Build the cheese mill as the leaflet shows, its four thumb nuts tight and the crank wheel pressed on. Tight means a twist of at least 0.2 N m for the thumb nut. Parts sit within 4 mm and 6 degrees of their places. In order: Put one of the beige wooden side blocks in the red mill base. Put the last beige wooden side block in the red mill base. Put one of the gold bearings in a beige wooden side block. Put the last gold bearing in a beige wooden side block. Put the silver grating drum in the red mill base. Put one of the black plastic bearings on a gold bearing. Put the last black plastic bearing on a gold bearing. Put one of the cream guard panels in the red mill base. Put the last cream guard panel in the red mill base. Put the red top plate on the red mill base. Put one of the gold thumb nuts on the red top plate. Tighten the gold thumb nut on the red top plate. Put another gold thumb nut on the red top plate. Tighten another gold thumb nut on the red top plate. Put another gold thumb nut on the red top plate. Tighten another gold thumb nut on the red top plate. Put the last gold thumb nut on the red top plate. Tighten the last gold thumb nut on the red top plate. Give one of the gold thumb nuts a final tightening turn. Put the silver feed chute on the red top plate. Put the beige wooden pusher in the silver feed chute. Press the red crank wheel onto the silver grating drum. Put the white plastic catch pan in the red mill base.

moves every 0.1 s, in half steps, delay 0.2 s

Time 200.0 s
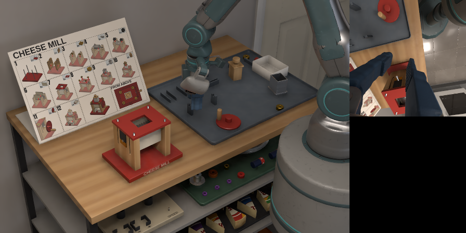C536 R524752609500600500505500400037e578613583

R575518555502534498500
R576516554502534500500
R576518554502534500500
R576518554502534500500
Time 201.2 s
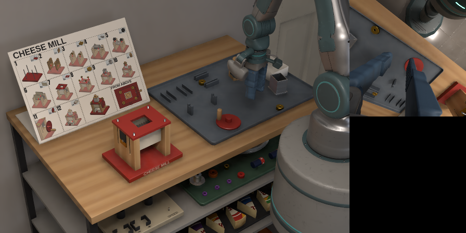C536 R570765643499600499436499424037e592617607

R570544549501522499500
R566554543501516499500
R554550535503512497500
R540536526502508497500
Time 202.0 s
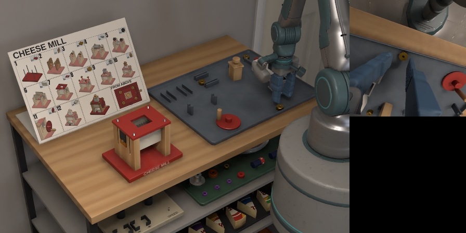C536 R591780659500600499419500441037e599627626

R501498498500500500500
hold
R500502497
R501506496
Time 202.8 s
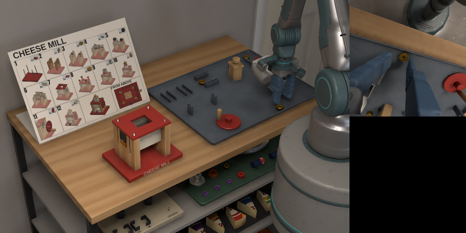C536 R591782658500600500419500441037e599629628

R502524497
R503516500
R503508500
hold
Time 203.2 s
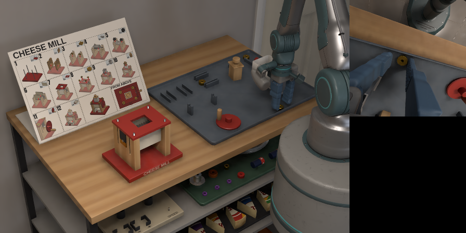C536 R591788658500600499419500441037e598633632

hold
R501498498500502500490
hold
hold
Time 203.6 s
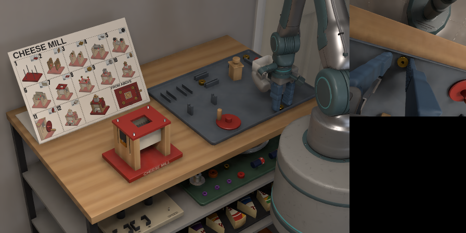C536 R592789658500600500419500441037e598633632

hold
R500498497500500500473
hold
hold
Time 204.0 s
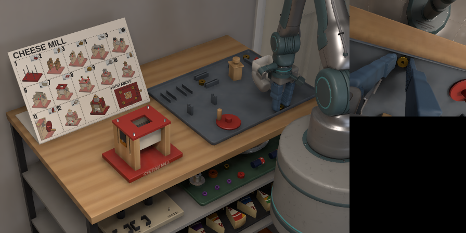C536 R592789658500600499419500442025e598633632

hold
hold
hold
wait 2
R500490497
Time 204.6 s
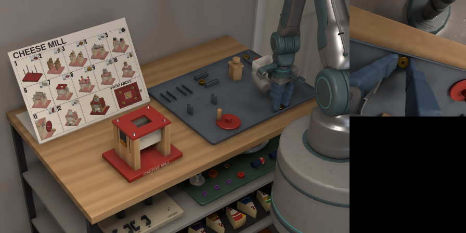C536 R592789658500600499419500442024e598633632

R497480498
R495470496
R492466497
R500498497
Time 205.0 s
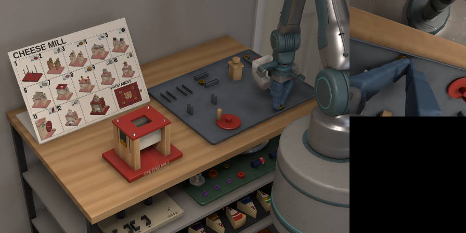C536 R591785658500600499419500442000e598630630

hold
R503512500
hold
hold
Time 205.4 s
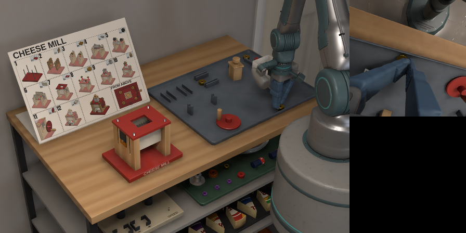C536 R591786658500600499419500442000e598631630

R500498497500500500538
hold
hold
hold
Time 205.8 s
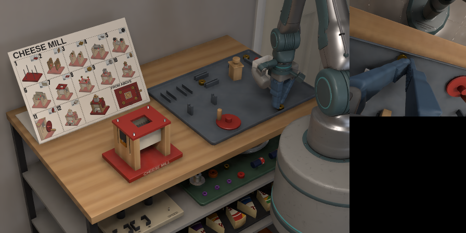C536 R591786658500600499419500442020e598631630

hold
R501498496496500505500
R501498496493500513500
R502500497492500514500
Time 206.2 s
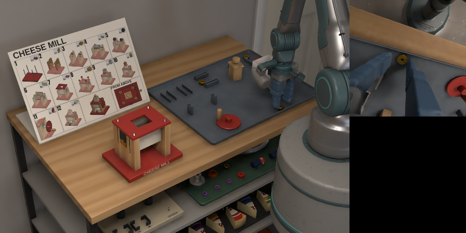C536 R591786658499600498419498442038e599631630

R501504498
R499508497
R499508497
R499504497
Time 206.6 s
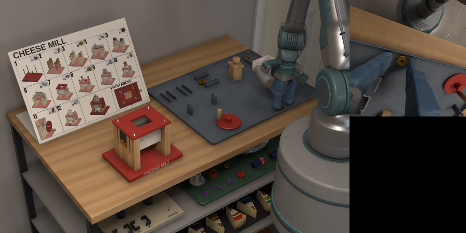C536 R592787658493600495419491442038e602632632

R501502498
hold
R499500497
R499500497
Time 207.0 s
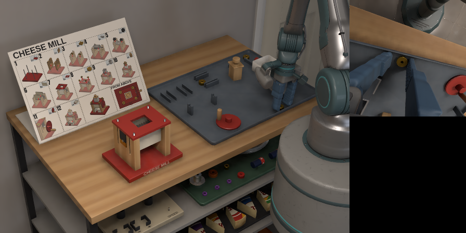C536 R592788658493600495419491442038e602633633

R499502497
hold
R499500497
R499500497
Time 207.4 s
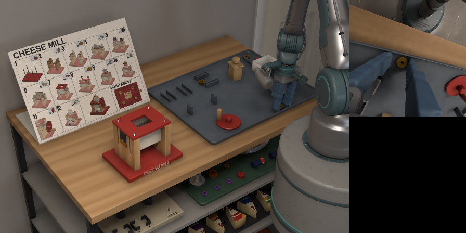C536 R592789658493600495419491442038e601633634

hold
R498500499
hold
R499500497
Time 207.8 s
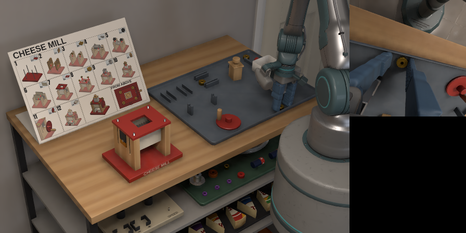C536 R592789658493600495419491442038e601634634

R499500497
R499500497
R499498497
hold
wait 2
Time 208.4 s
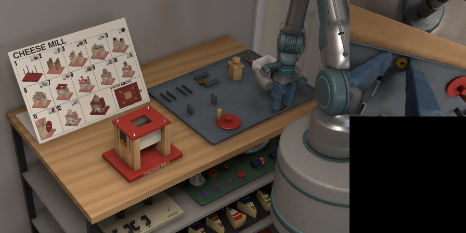C536 R591789658493600495419491442038e601634634

hold
hold
R499498497500500500489
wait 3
R499498497500500500473
hold
hold
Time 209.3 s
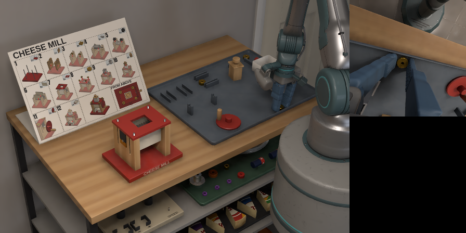C536 R591789658493600495419491442026e601634634

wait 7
R498498496
hold
R498498496
hold
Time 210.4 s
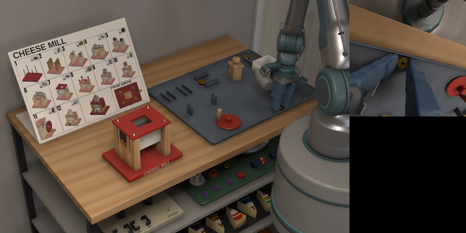C536 R591789658493600495419491442025e601634634

hold
R499490497
R497480498
R493468496
R492460494
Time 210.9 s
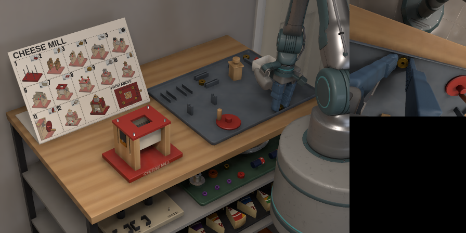C536 R591788658493600495419491442025e601633633

R491456496
R492458494
R493466493
R494476494
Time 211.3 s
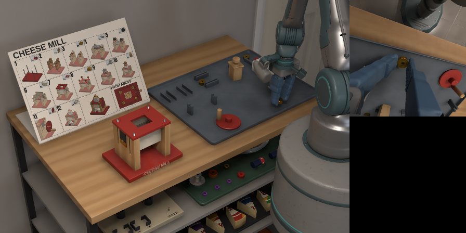C536 R589779657493600495419491442025e601627626

R498486496
hold
R499498497
hold
